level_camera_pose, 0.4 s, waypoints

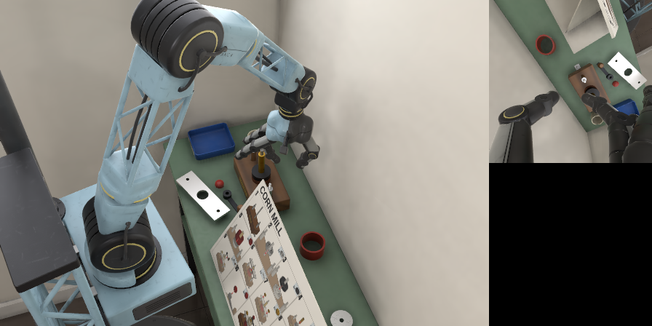R 107 1240 1045, 1 100 0, -96 1 27, 40, tips 0 -33 176, 30 124 157, 0 30 178, -30 119 162. Camera 1482, 0 77 64, 100 1 0
R527810511501600500404501527040t500500500i500500500m500500500r500500500

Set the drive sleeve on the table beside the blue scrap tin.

R515809528501600501400501495032t500504500i500499501m500496500r500505495
